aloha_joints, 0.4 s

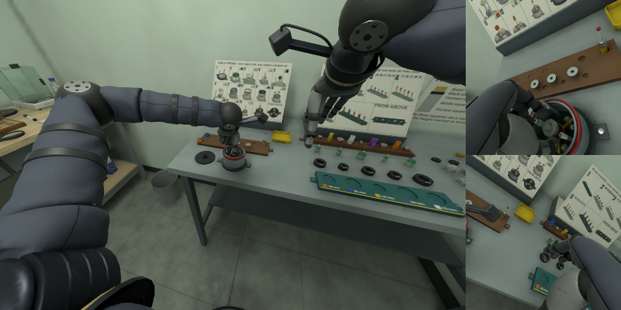R joints 119 18 -80 97 -97 96 -104, 495 6 270, 0 0 -100, 100 5 0, 96, tips 15 -12 123, 21 106 124, 4 106 125, -13 107 122, -28 104 102. L joints 116 45 -117 106 68 -75 95, 589 243 74, 2 -5 -100, -86 -51 0, 19, tips 15 -23 125, 15 -71 125, 6 -44 74, -10 -41 66, -22 -39 59. Torso joints 606. Camera 128 36 449, 71 33 -62, 42 -91 0
[2.031, 0.791, -2.045, 1.843, 1.187, -1.313, 1.662, 0.20, 0.015, -0.023, 0.125, 0.015, -0.071, 0.125, 0.006, -0.044, 0.074, -0.010, -0.041, 0.066, -0.022, -0.039, 0.059, 2.073, 0.318, -1.404, 1.702, -1.687, 1.682, -1.816, 1.00, 0.015, -0.012, 0.123, 0.021, 0.106, 0.124, 0.004, 0.106, 0.125, -0.013, 0.107, 0.122, -0.028, 0.104, 0.102, 0.606]

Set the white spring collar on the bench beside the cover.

[2.016, 0.790, -2.049, 1.845, 1.170, -1.304, 1.674, 0.18, 0.015, -0.026, 0.125, 0.015, -0.068, 0.125, 0.006, -0.044, 0.075, -0.010, -0.041, 0.066, -0.021, -0.039, 0.060, 2.073, 0.317, -1.404, 1.701, -1.687, 1.682, -1.816, 1.00, 0.015, -0.012, 0.123, 0.021, 0.106, 0.124, 0.004, 0.106, 0.125, -0.013, 0.107, 0.122, -0.028, 0.104, 0.102, 0.606]
